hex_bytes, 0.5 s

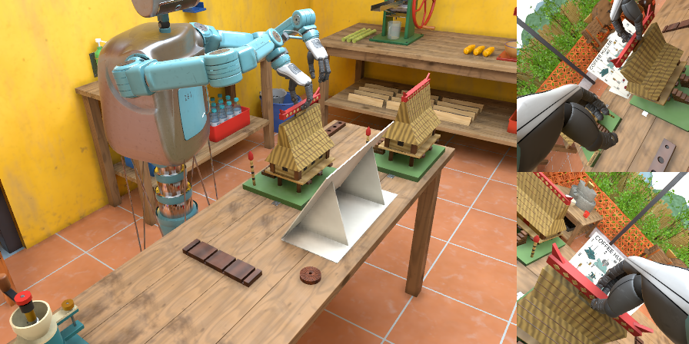R 110 573 1431, 2 100 0, 80 -2 -61, 13, tips 15 32 124, 23 61 126, 6 61 125. L 193 569 1684, 0 100 0, -53 0 85, 36, tips 15 -21 124, 23 -72 125, 6 -72 125. Base. Camera 1641, -2 50 87, 100 5 0

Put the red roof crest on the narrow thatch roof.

8027FD88E7EC8007F3FFF8008008008008008008008008008008008008008008009FC800800800800800800800800800800800800
